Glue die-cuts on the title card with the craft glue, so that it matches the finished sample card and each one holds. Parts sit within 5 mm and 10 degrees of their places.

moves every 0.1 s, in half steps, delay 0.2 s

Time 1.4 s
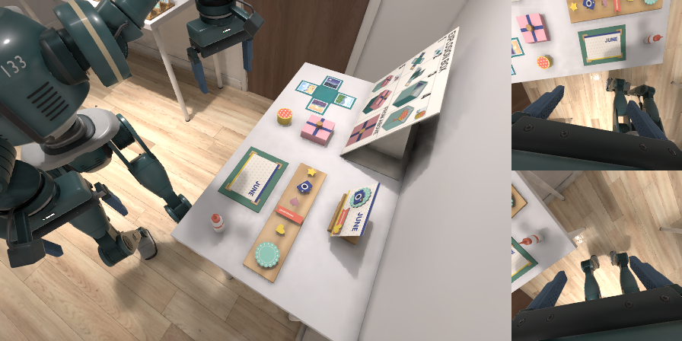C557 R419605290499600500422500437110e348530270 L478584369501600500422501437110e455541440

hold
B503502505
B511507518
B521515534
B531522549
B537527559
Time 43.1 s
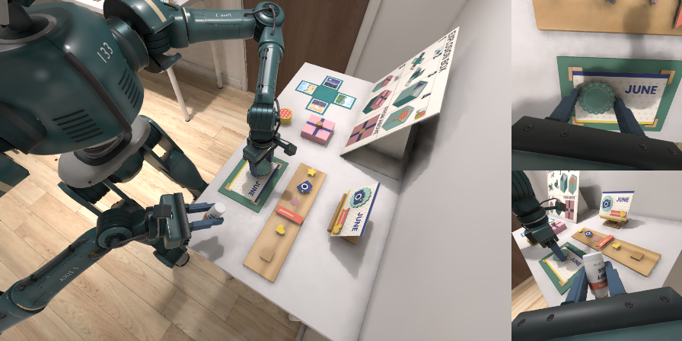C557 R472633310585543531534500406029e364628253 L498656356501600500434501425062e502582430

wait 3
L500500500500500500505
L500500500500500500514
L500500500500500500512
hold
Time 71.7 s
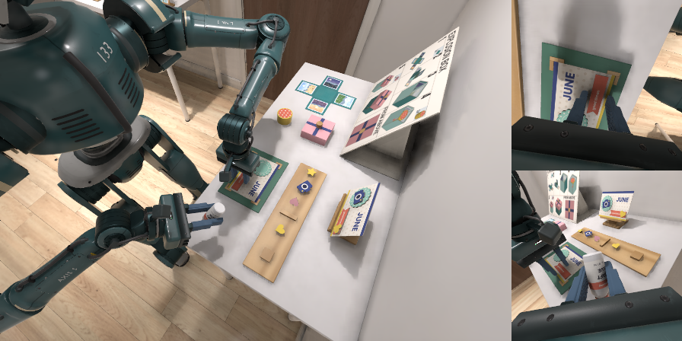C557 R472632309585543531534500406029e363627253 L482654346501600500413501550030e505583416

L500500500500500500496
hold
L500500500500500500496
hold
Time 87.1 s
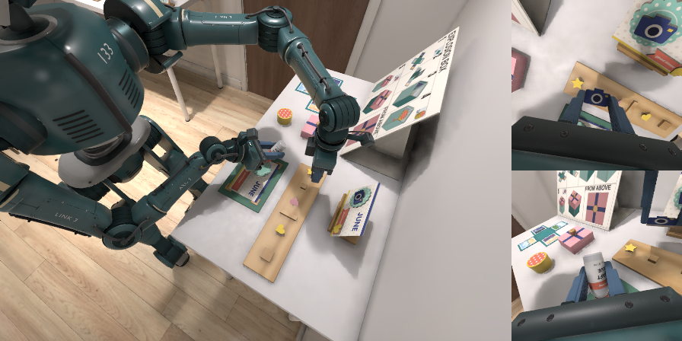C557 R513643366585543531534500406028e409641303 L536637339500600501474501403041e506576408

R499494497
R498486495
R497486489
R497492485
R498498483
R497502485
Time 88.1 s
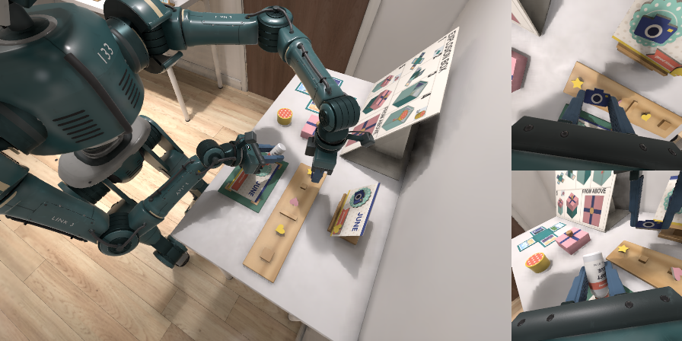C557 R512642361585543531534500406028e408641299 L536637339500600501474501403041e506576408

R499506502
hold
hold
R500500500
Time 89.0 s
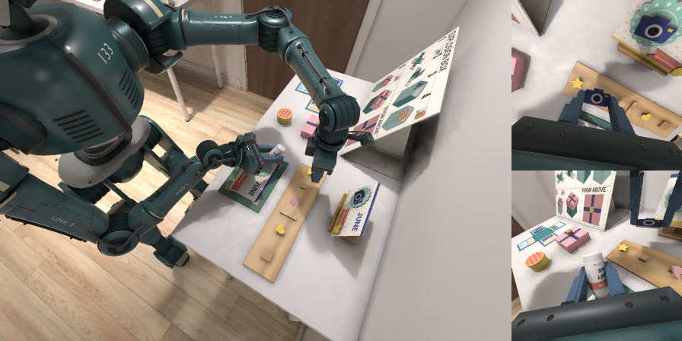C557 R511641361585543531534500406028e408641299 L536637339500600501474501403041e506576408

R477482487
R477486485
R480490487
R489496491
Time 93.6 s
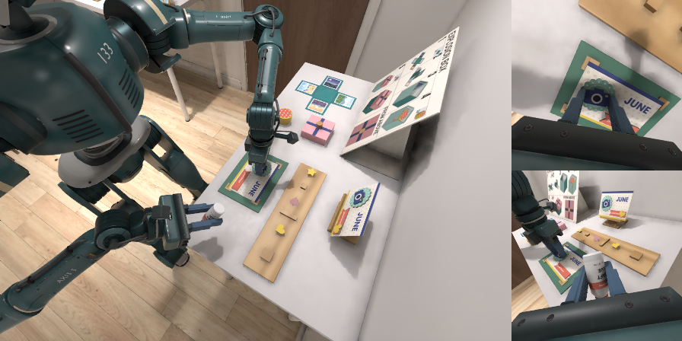C557 R471632309585543531534500406029e363627252 L498656357500600501475501403041e502584430

L500502500
hold
hold
L500502500500500500511
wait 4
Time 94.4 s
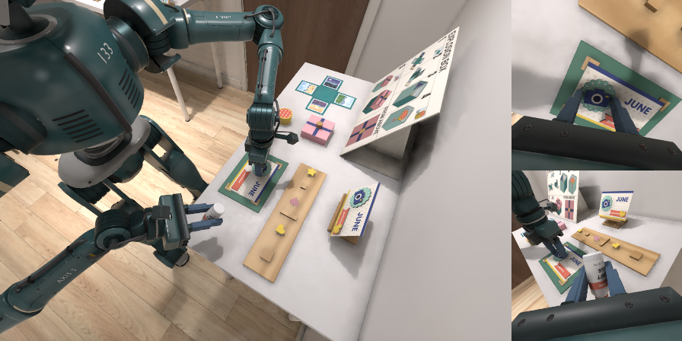C557 R471633309585543531534500406029e363627252 L498656357500600501475501403052e502584430

hold
L500496500
L500492500
L500490500
L500490500
L500492500
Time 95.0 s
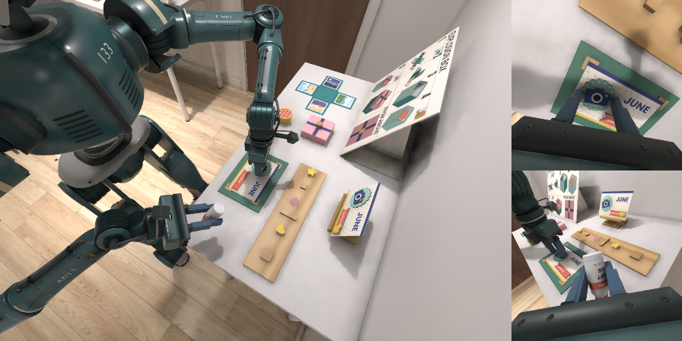C557 R471633309585543531534500406029e363627252 L498655357500600501475501403052e502584430

L500494500
hold
hold
L500500500500500500496
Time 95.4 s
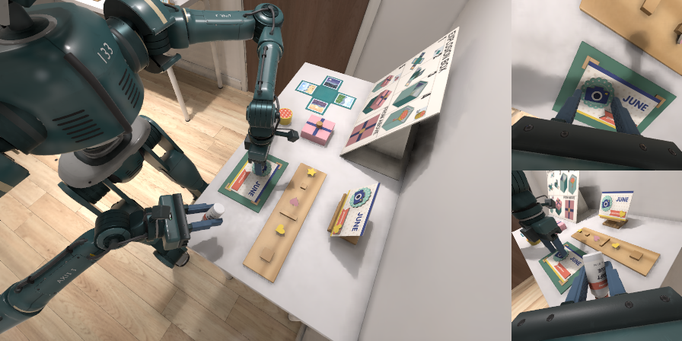C557 R471633309585543531534500406029e363627252 L498653357500600501475501403052e502583431

hold
L500500500500500500496
L500500500500500500496
L500500500500500500496
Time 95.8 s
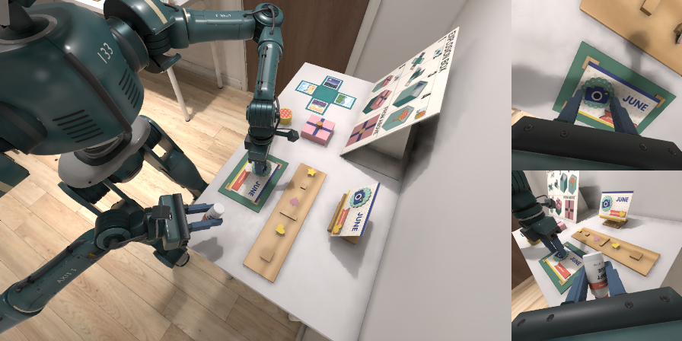C557 R471633309585543531534500406029e363627252 L498653357500600501475501403046e502583431

L500500500500500500496
L500502500500500500496
L500502500500500500496
L500500500500500500496
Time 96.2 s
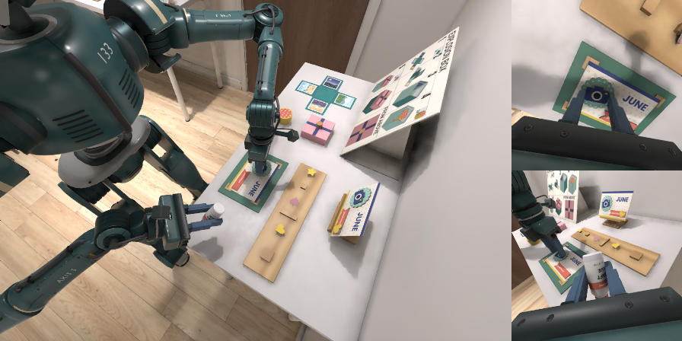C557 R471633309585543531534500406029e363627252 L498653357500600501475501403038e502583431

L500500500500500500496
L500500500500500500496
L500500500500500500496
L500500500500500500496
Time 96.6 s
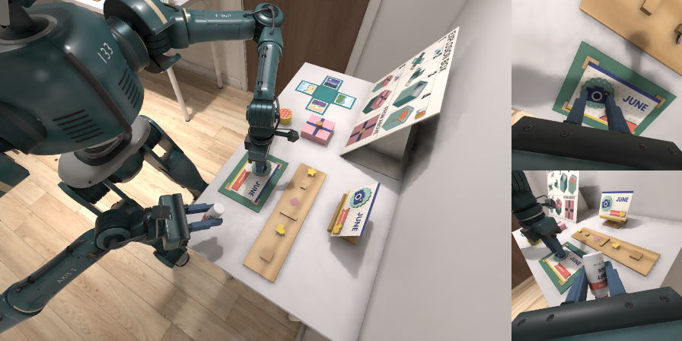C557 R471633309585543531534500406029e363627252 L498653357500600501475501403030e502583430

L500500500500500500496
L500500500500500500496
L500500500500500500496
L500500500500500500496
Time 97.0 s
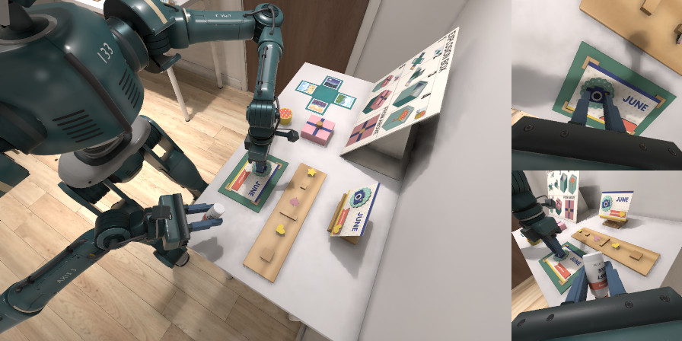C557 R471633309585543531534500406029e363627252 L498653357500600501475501403022e502583430

L500500500500500500496
L500500500500500500496
L500500500500500500496
L500500500500500500496
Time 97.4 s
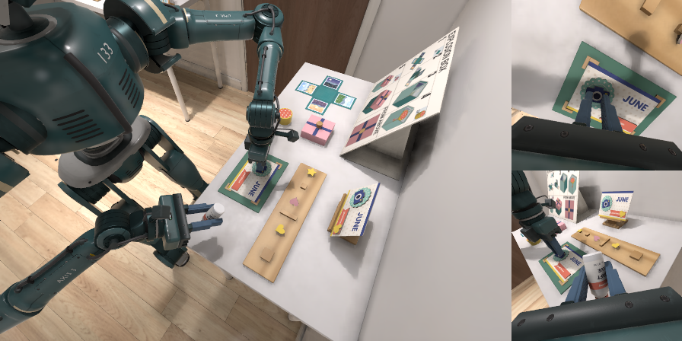C557 R471633309585543531534500406029e363627252 L498653357500600501475501403014e502583430

hold
hold
L500502500
L500506500
L500506500e501496498
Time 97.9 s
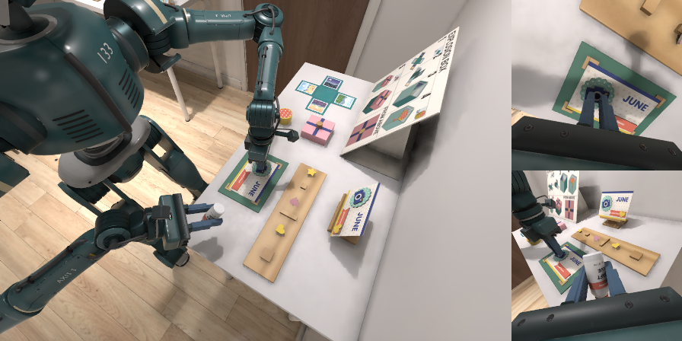C557 R471633309585543531534500406029e363627252 L498653357500600501475501403009e502583430

L500506500
L500506500
L500508500
L500506500
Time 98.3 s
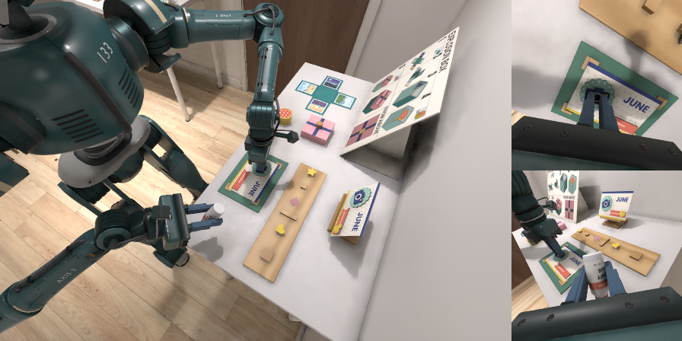C557 R471633309585543531534500406029e363627252 L498655357500600501475501403009e502583430

L500506500
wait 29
L500492500
L500476500
L503468499500506500500
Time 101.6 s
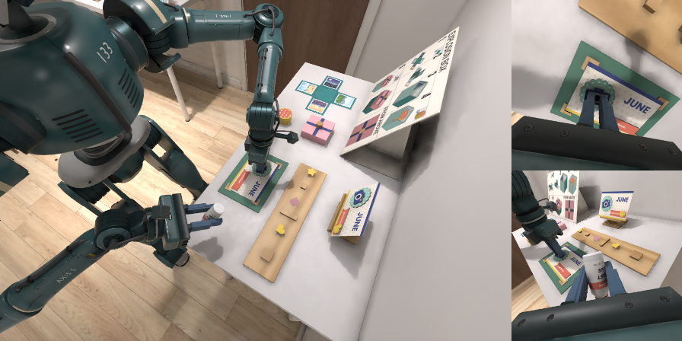C557 R471633309585543531534500406029e363627252 L498655357500600501475501403009e502583430

L501470498500512500500
L503476490500518500500
L506480481500522500529
L511484472500524500500
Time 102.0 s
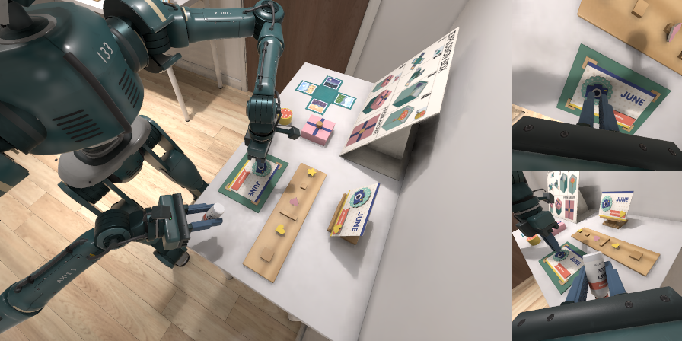C557 R471632309585543531534500406029e363627252 L498648355500600501465501407009e502581430

L512486466500526500500
L513488461500526500500
L515490456500524500500
L517492452500526500500e510490453
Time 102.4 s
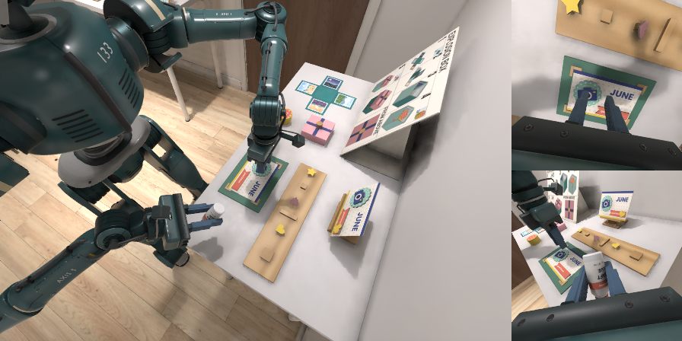C557 R471632309585543531534500406029e363627252 L501645349500600501449501414038e504580423

Re501502498 L517494450500526500500
L516494451498524499500
L515496456498524499500
L513500459500526500500
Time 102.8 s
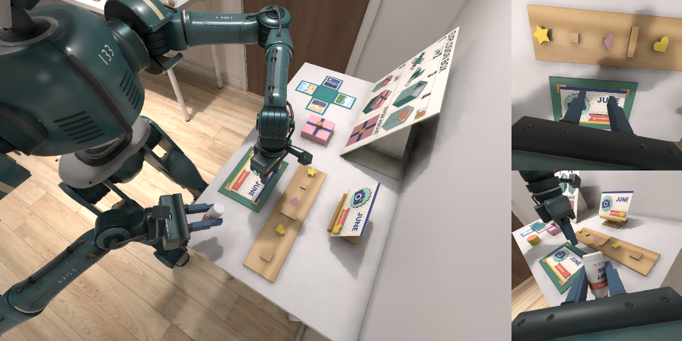C557 R472632309585543531534500406029e363627252 L504643337500600500433501426038e506578412

L513500459500526500500
L511500460500524500500
L508502461500524500500
L506504460498526499500
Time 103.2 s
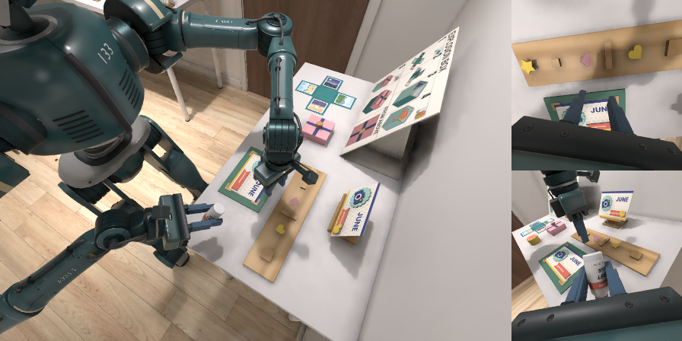C557 R471633309585543531534500406029e363627252 L507643328500600501420500440038e506578403

L505504459498526499500
L505506459500524500500
L505508459500524500500
L504510456498524499500
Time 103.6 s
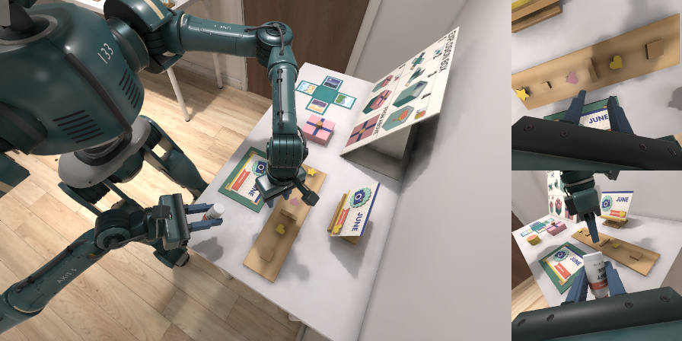C557 R471632309585543531534500406029e363627252 L508644319500600500410500457038e505579394

L504512456498524499500
L502512460500524500500
L503512463500520500500
L500508470499516497500
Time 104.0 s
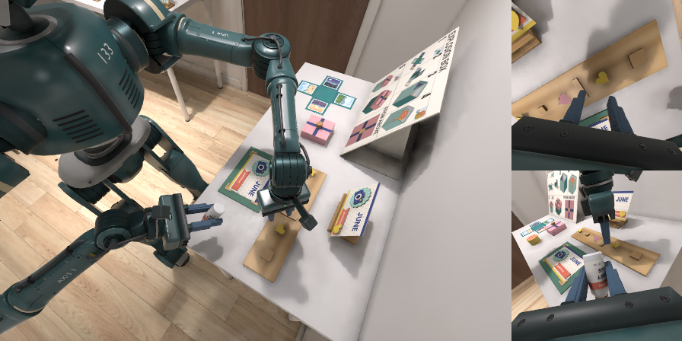C557 R471633309585543531534500406029e363627252 L509647310500600500403500475038e503581384

L501506478499512497500
R500500500 L501504489500506500500
hold
hold
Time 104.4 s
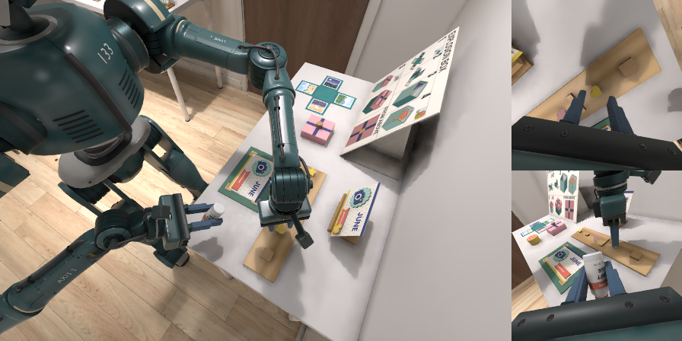C557 R471633309585543531534500406029e363627252 L509648305501600500401501484038e501582379

L500504500
L500508500
L500512500
L500512500
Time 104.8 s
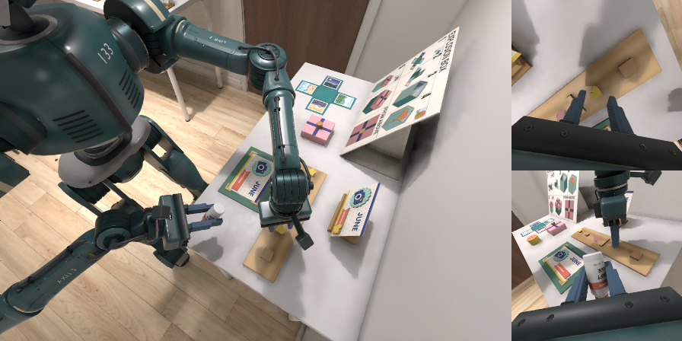C557 R472633309585543531534500406029e363627252 L509649305500600500401500483038e501583379

L500512500
L500512500
L500512500
L500512500
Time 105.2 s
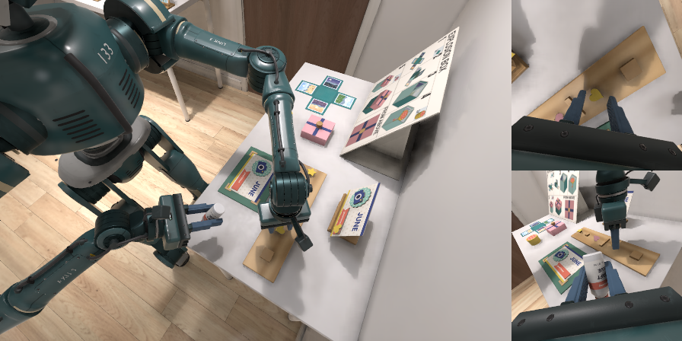C557 R472633309585543531534500406029e363627252 L509652305500600500401500483038e501584379

L500510500
L498508499
hold
L500502500
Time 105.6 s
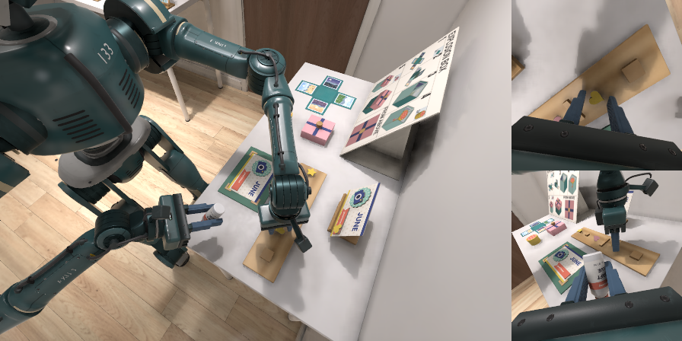C557 R472633309585543531534500406029e363627252 L509654305501600500401501483038e500586379

hold
hold
L500500500500500500497
L500500500500500500496
hold
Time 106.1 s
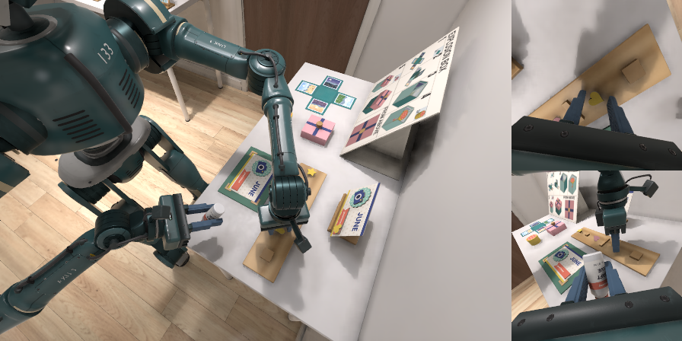C557 R472633309585543531534500406029e363627252 L509654305501600500401501483036e500586379

L499500502500500500497
hold
L500500500500500500497
hold
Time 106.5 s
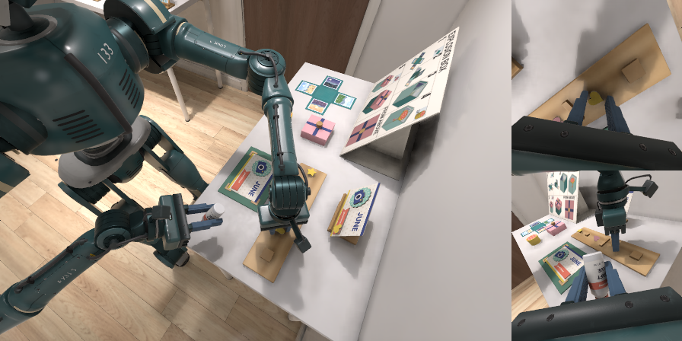C557 R472633309585543531534500406029e363627252 L509654305501600500401501483031e500586379

L500500500500500500497
hold
L500500500500500500497
hold
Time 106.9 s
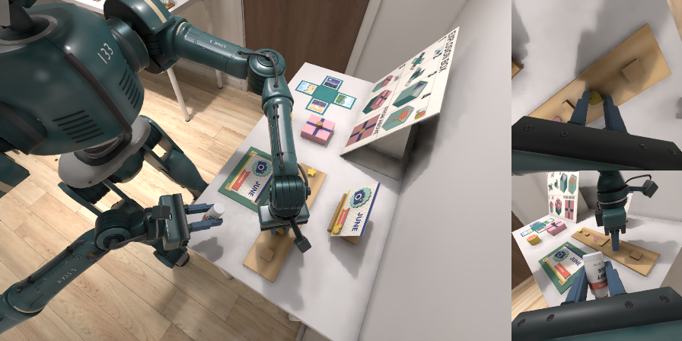C557 R472633309585543531534500406029e363627252 L509654305501600500401501483025e500586379

hold
L500500500500500500496
L500500500500500500509
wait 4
L500482500
L500466500e505476503
L500460500500504500500
L500462500500508500500
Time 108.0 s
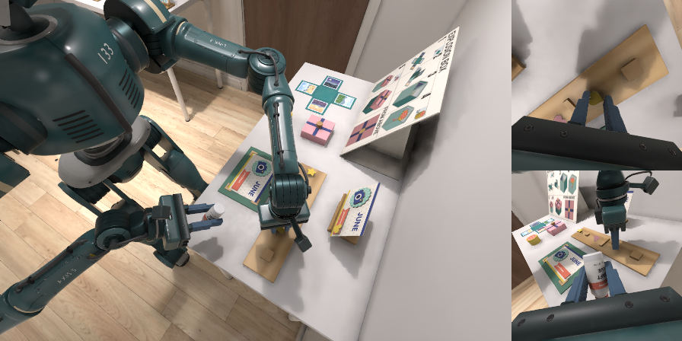C557 R472633309585543531534500406029e364628252 L509651305501600500401501483025e501583379

L502472501500516500500
L501484503500522500500
L503488504500524500500
R502500501 L503488506500526500500
